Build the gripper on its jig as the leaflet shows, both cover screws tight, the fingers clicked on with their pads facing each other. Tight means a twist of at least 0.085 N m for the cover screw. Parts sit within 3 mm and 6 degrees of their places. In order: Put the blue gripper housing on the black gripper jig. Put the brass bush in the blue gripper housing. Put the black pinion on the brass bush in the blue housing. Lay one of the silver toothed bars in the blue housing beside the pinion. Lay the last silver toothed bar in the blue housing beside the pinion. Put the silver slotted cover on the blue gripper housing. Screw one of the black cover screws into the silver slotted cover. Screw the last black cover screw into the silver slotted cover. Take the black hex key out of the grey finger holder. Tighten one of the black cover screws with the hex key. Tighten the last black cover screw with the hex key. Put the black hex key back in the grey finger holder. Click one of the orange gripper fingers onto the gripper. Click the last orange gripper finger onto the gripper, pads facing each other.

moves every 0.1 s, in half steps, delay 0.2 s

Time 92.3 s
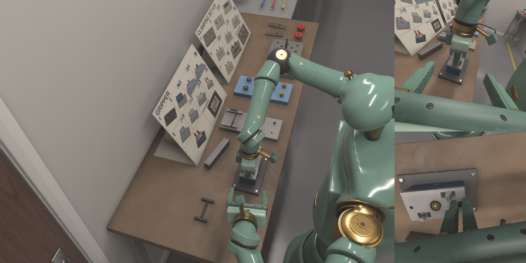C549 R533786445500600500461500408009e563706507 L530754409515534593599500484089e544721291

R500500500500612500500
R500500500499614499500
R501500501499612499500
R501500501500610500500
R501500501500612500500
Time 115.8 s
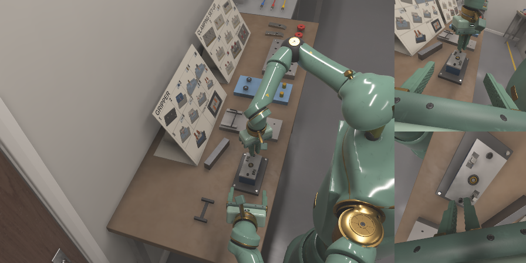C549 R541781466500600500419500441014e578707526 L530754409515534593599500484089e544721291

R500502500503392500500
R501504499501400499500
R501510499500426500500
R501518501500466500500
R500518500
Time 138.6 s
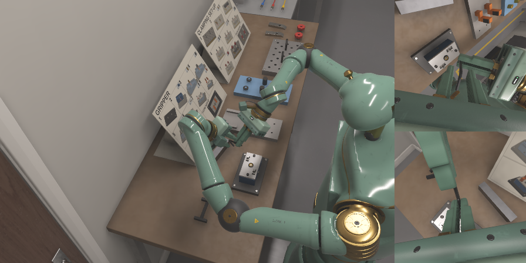C549 R523760460442575467449500586005e596726538 L519749456554578531568437539024e516732377

hold
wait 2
R500498500500500500517
hold
hold
R501500499
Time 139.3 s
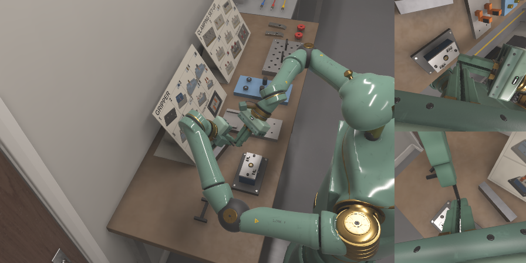C549 R523760460443575467449500586022e595726538 L519749456554578531568437539004e516732377

R508492503
R521476510
R527466527499496504540 L501500499499488504500
R525464548496486510540 L506504497494470508500e502534482
R517480562489478514540 L511508497490450513500
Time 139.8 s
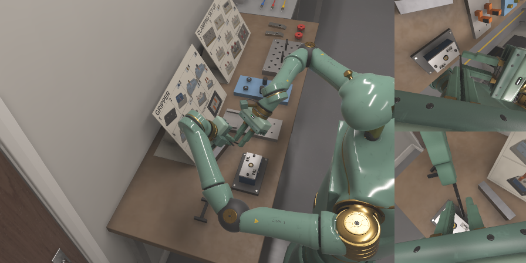C549 R526757462442574466449500586022e600724541 L519749456554578532567437539004e516733376

R507498569484472518533 L511510497486436514500
R507510567484470518500 L511510494483428514500
R518512555484474518500 L513510490480422511500e499506484
R535512544486476517500 L516510487476416507500e489470486
R551510534486478514500 L518510485473412504500e484442493
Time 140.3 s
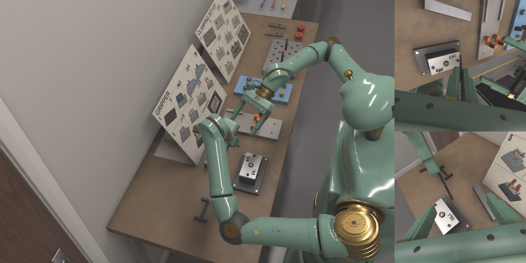C549 R529755479443561446431500573091e625727546 L521752455523588543542452577004e516741370

R563510527486478511500 L520512483470408501500e486426506
R571508520486478511500 L523512480470408496500e493424521
R571508517486480511500 L524512479472406491500e500436531
R566506513487482507500 L527510479475406486500e505452534
R557506509490484504500 L528510480477410483500e507464533
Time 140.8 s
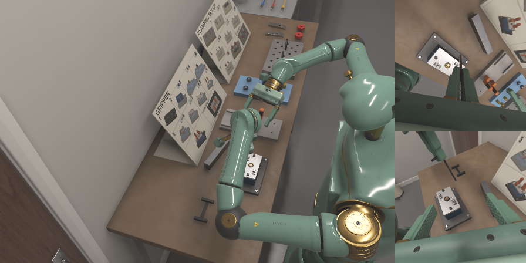C549 R545757487448546428419500558091e645723545 L527755451492597523468475592004e514724373

R540504506493488504500 L528508483482420482500e506484523
R525502503494492503500 L524508487487438484500e504500516
R517500500 L517508492493458487500e503502509
R510500499497496500500 L510508496496474493500e501502504
L503510497e500504500
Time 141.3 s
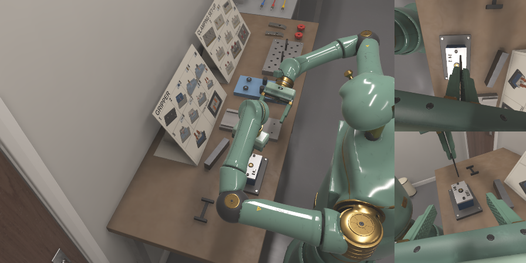C549 R556759489453538420414500550091e652720544 L533758447498600501413497550004e515720379

R501500499 L501508499
hold
hold
L500510500
L500520500
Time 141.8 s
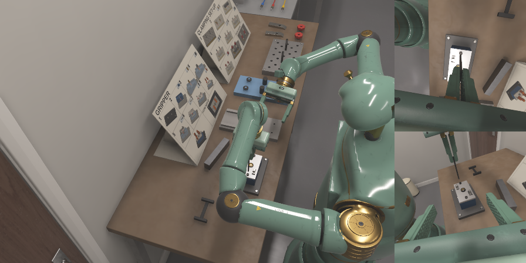C549 R557759489455537419413500549091e651720544 L534760446500600500410500543004e515721379

L500520500
L499516499
L500514500
L500510500500504500500
L501506499500532500500
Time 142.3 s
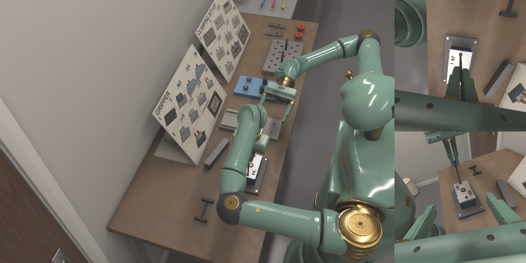C549 R557759489455537419413500549091e651720544 L534764446500600500410500543004e515724378

L503504497500564500500
L503500497500588500500
L503498497500598500500
L503498497500602500500
L501500496499602501500
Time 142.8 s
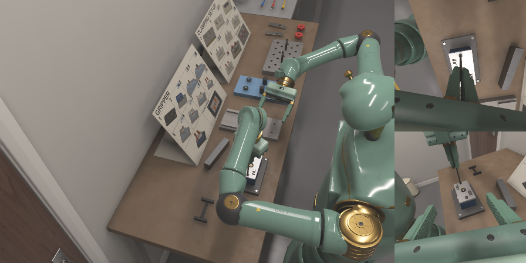C549 R557759489455537419413500549091e651720544 L534766446501600500442500582004e515720377

L501500496500602503500
L500500494500604503500
L499500496500604500500e500480494
L499500496500604500500
L499500496501604501500
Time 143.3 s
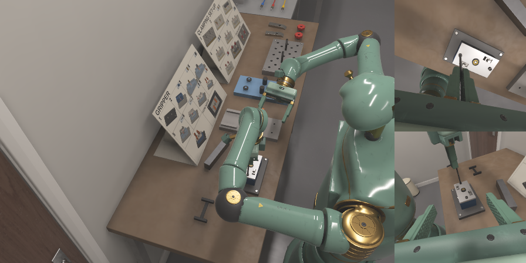C549 R557759489455537419413500549091e651720544 L535766445500600500534500594004e515713376

L497500497501604501500
L496500499499602501500
L496500499499594501500
L499500499500560500500
L499500499501524499500
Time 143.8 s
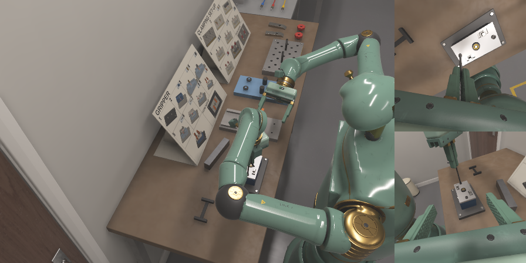C549 R557759489455537419413500549091e651720544 L534766444500600499596500527004e515706375

hold
hold
L500500500500548500500
L497500500499590501500e501490499
L500500500500568500500
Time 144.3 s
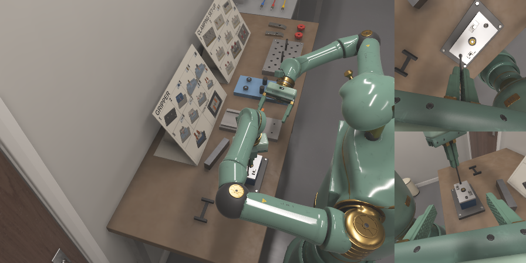C549 R557759489455537419413500549091e651720544 L534766444500600500600500504004e515705374

L501500499500526500500
hold
hold
L503498500500482500500
L504498499501464499500
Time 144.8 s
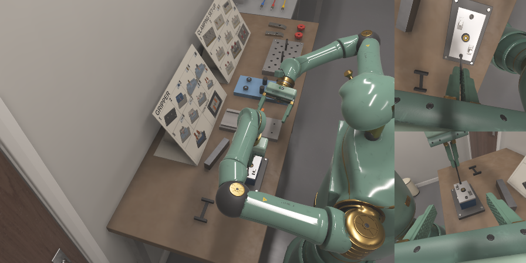C549 R557759489455537419413500549091e651720544 L533766444499600500594500467004e515705374

L503496500501470499500
L501494499
L500490500
L501486499
hold
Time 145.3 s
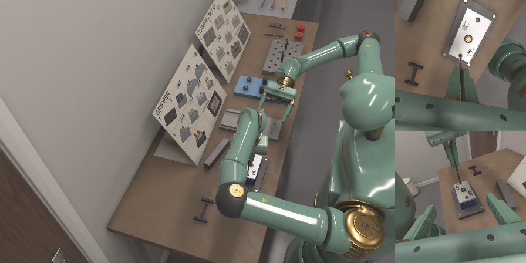C549 R557759489455537419413500549091e651720544 L533765444500600500599500484004e515705374

L500496500
hold
hold
L501488501500490500500
L504476504500476500500
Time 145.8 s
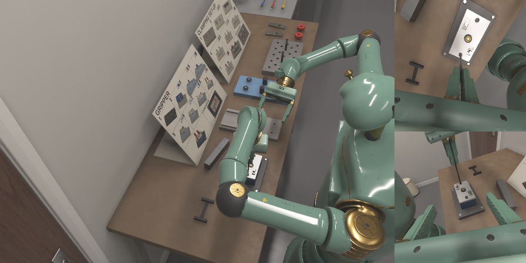C549 R557759489455537419413500549091e651720544 L533764444500600500599500484004e515704374

L507480513500450500500
L508490520500424500500
L508496526500406500500
L508500526500398500500
L510500527503394500500
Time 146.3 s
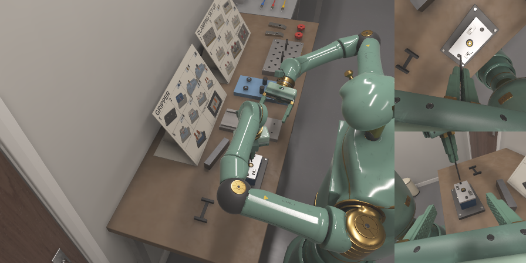C549 R557759489455537419413500549091e651720544 L535760447500600500596500529004e517704378

L511498526503392500500
L511498526500394500500e507524527
L508500526500394500500e508526531
L510500527501392501500e510526530
L510500527501392501500
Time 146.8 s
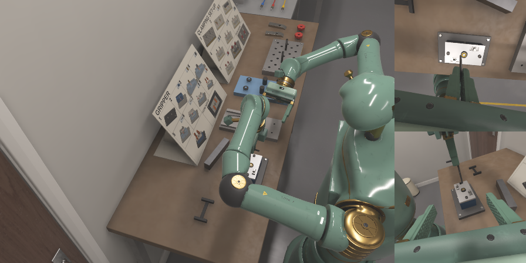C549 R557759489455537419413500549091e651720544 L537760454500600500530500596004e518710385

L511500526501392501500
L511500526500392500500
L510498527500394500500
L510498527501394501500
L508500523501404501500
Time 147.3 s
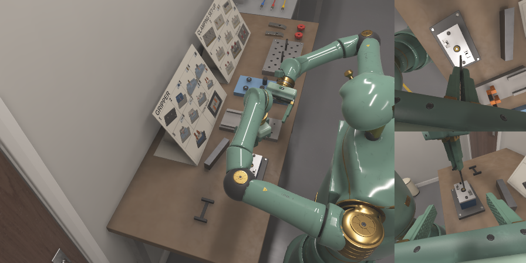C549 R557759489455537419413500549091e651720544 L539760462499600500435500576004e522716394

L507500518501418501500
L507504513500442500500
L504504510500462500500
L501506504500482500500
L500508500501494499500
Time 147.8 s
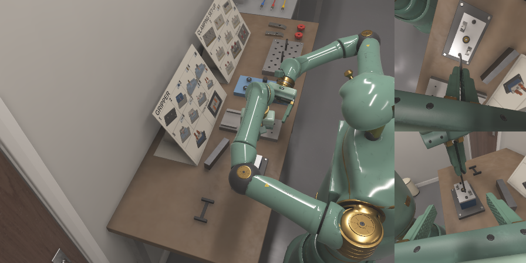C549 R557759489455537419413500549091e651720544 L541761467499600499401499512004e525719399

L501506499
hold
hold
L500508500
L499516499
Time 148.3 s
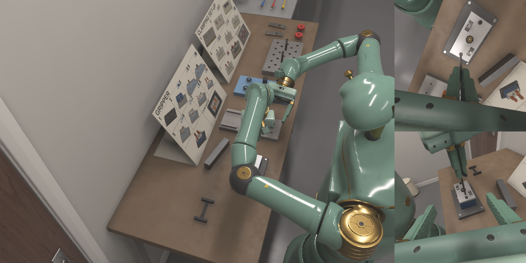C549 R557759489455537419413500549091e651720544 L542762467500600499400500507004e525721399

L499518499
L500514500500504500500
L503506500500532503500e500504500
L504502499500566503500
L503500497500594500500
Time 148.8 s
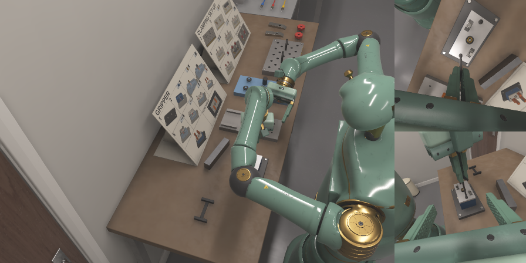C549 R557759489455537419413500549091e651720544 L541765467500600499401500511004e525723399

L503500497499608499500
L503500497499614501500
L504500496499616501500
L501500496499616501500
L500500494500614500500e496484493
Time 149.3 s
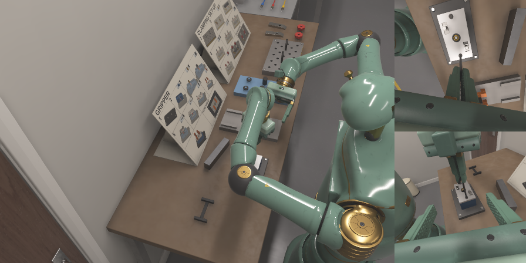C549 R557759489455537419413500549091e651720544 L542766467499600500450499586004e524717397

L499500493500614500500
L497500494501616501500
L499500496500616503500
L497500497500616503500
L496500499500616500500
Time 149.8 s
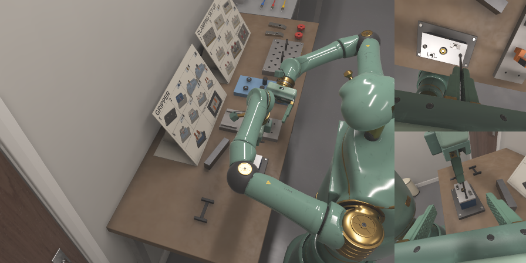C549 R557759489455537419413500549091e651720544 L542766465500600501552499586004e523711395

L494500497500614500500
L494500497500614500500e500490497
L494500500500614500500
L496500501500616500500
L496500501500608500500
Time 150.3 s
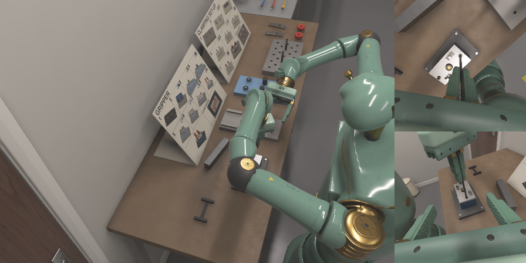C549 R557759489455537419413500549091e651720544 L541766465501600500600499495004e524706395

L499500501500568500500
L500500500
L500500500500506500500
hold
hold
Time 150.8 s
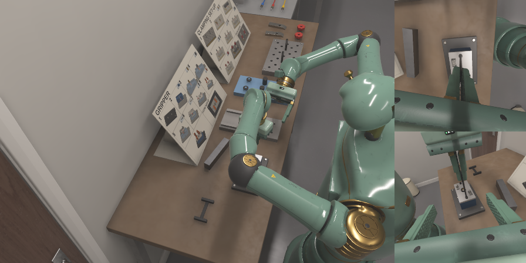C549 R557759489455537419413500549091e651720544 L540766465501600500578499438004e524704395

L500500500500520500500
L500500500500536500500
L500500500500528500500
hold
L500500500500504500500
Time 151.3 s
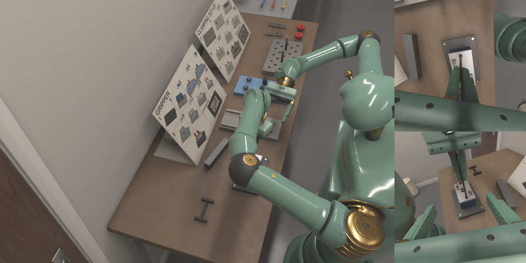C549 R557759489455537419413500549091e651720544 L540766465501600500568499427004e525703395

hold
L501500499500498500500
L501500499500482500500
L501498499500468500500
L501496499500474500500
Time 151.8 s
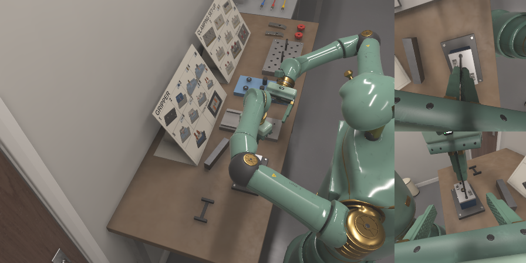C549 R557759489455537419413500549091e651720544 L540766465501600500570499429004e525703395

L501494499
L501490499
L501486499
hold
hold
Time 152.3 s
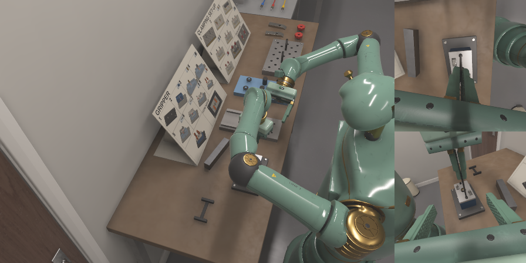C549 R557759489455537419413500549091e651720544 L541764465501600500578499437004e525702395

hold
L499480499499496499500
R497498497501502499460 L492460494497486494500
R479496493506506497460 L475458483490456479500
R455494488510512496464 L456470470482426462500
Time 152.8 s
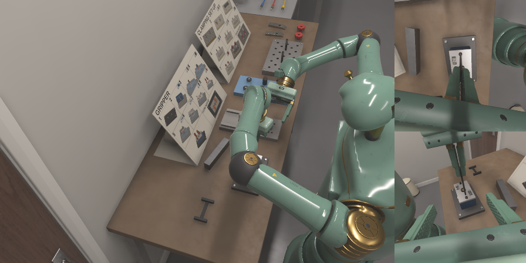C549 R556759489454538419413500549076e651720544 L540760465503600499581497441004e525700394

R434492484513516493500 L444474469485410448500
R425488478514520489500 L441474471492404443500
R427486474514524489500 L445476476500410449500
R432484471516524490500 L451478481506422458500e465558428
R442484467516524487500 L463482488509444469500
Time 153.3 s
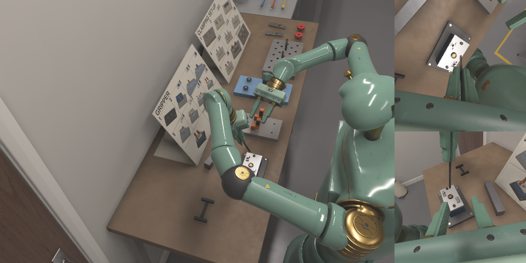C549 R540757485447550432421501562040e638726546 L526752458545589509587454514004e518708383

R452486460516526485500 L475490494509462480500
R471484448518530482500 L486494497506476489500
R489482438520532480500 L492494497504486493500
R498488432516532482500
R499498436513528485500
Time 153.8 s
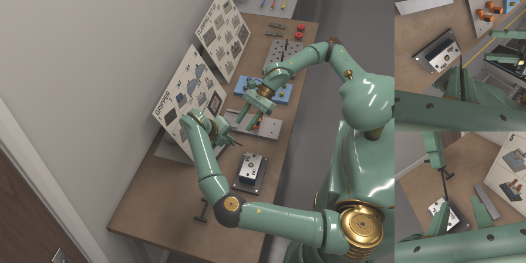C549 R529753472442568455438500579040e615726545 L519749456554578531568438539004e514717372

R493510459507516490500
R487516479
R489516491e484500493
R493510496
hold
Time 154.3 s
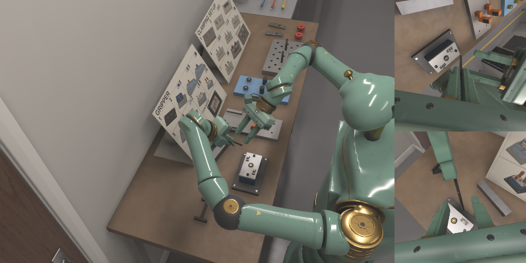C549 R527755462443575466449500586040e599725540 L519749456554578531568437539004e513717372

hold
hold
R496508496500500500484
R489516491
R487516490
R490512493
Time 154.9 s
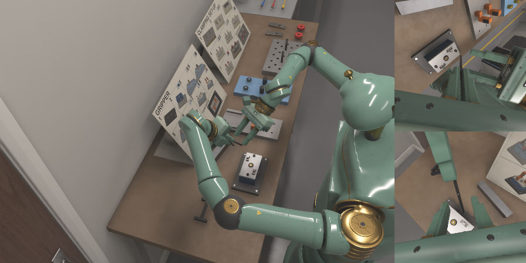C549 R526757462442574466449500586024e597726539 L519749456554578531568437538004e513717372

R494508494
R497506497
hold
hold
R500498500500500500476
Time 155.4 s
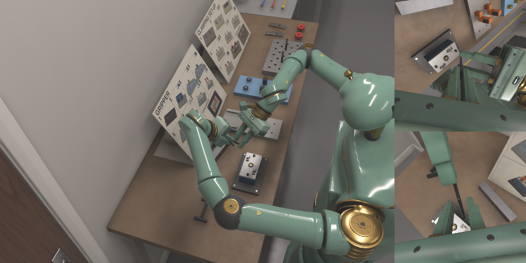C549 R524760460443575466449500586024e596727538 L519749456554578531568437538004e513717372

hold
hold
hold
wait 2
L501500499500500500520
hold
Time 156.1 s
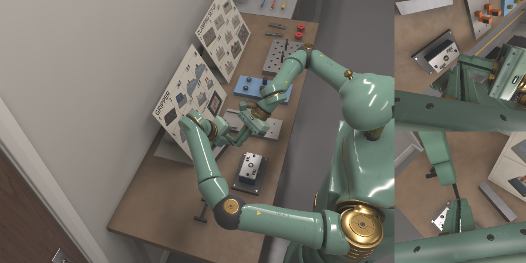C549 R523760460443575466449500586005e596727538 L519749456554578532568437538004e513717372

hold
hold
L496490496
L483472489
R501500507501508499500 L472456483
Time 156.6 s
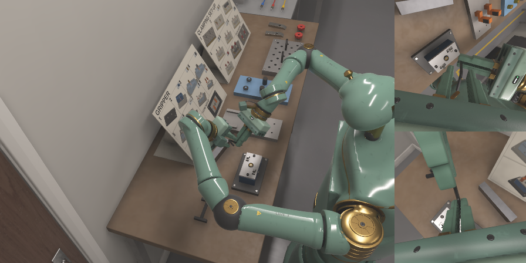C549 R523760460443575466449500586005e596727538 L519749456554578532568437538024e513716371

R500500523504520493500 L466448480
R498502541506536486500 L470454481
R500504559507552482500 L480466486
R501504569506562477500 L487478490
R502504571504564476500 L492486494
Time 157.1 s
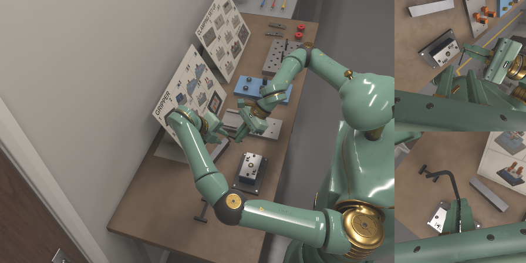C549 R523761469443581483472500596005e594724538 L511738451554578532568437538024e514709371

R504504569502566476500 L496492496
R505502571499566476500 L499496499
R505502568494566475500
R507502567492566474500
R507502564490566479500
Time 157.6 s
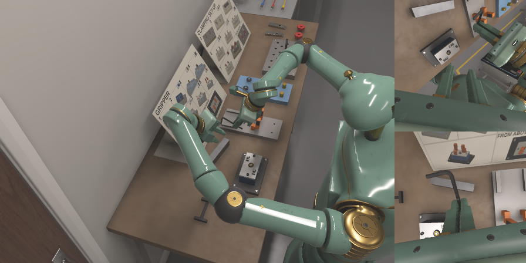C549 R524762488462592512532501595005e591718536 L510736451554578532568437538024e514707372

R507502564489566480500
R507504564485566482500
R505506559482564484500
R504512555480564486500
R503518551480564489500
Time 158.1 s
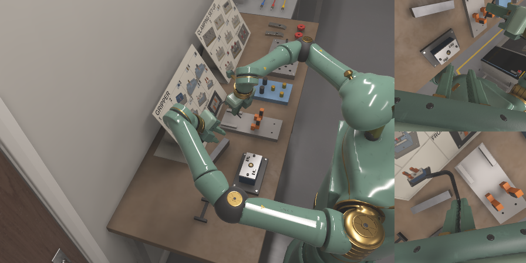C549 R525763504489598514580501559005e592717537 L510736451554578532568437538024e514707372

R501528547477564491500
R501540544477564494500
R500556534477562497500
R498576524477562500500
R498582518480554503500
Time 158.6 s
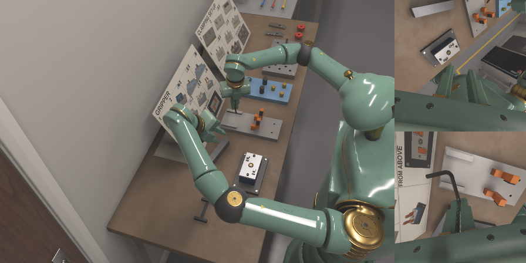C549 R525772517500600496600500503005e595726538 L510736451554578532568437539024e514707371

R499574513484544504500
R499556507490530504500
R500540503496516504500
R500530500499506501500
R501526499
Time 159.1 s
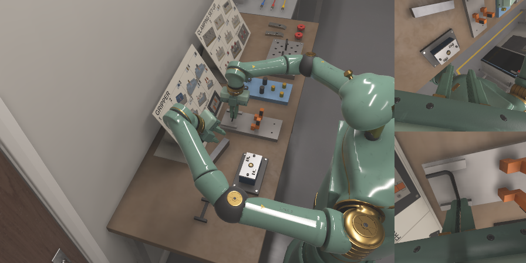C549 R525790520494599485595500468005e600738538 L510736451554578532568437539024e514707372

R500522500
R500516500
R501508499
hold
hold
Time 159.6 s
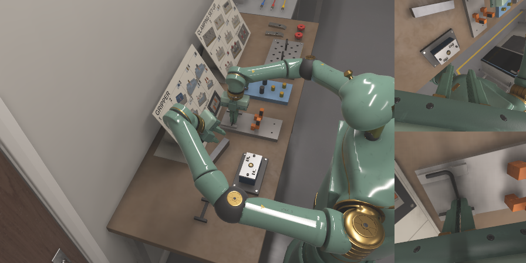C549 R525795520494599485595500467005e600741537 L510736451554578531568437538024e514707372

hold
R500500500499500501515
R500500500499500501513
hold
hold
R501488499 L501498499500500500540
